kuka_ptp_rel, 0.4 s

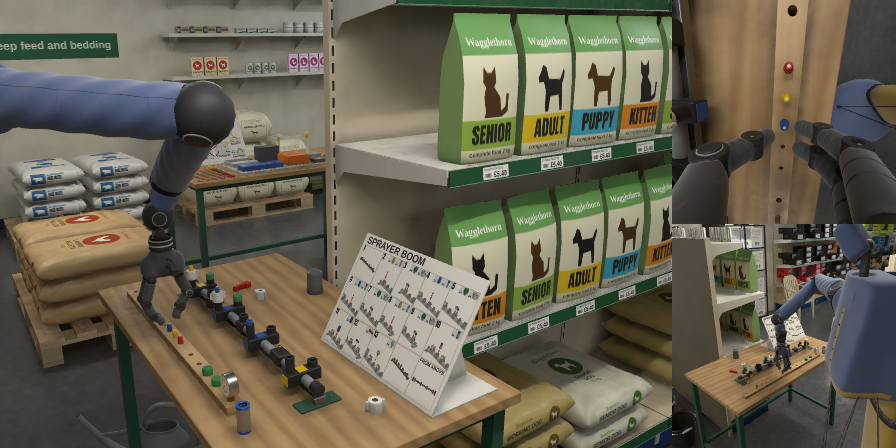R joints 61 88 -94 128 -63 -21 -12, 394 -530 917, 0 0 -100, -73 69 0, 23, tips 0 -23 176, 15 22 178, -15 22 178. Torso joints 895. Base. Camera -947 -1317 1584, 93 23 -28, 24 -97 -1

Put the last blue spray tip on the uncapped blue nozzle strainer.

PTP_REL {A1 -0.90, A2 -0.70, A3 -0.47, A4 -1.03, A5 1.36, A6 -0.55, A7 -0.72}
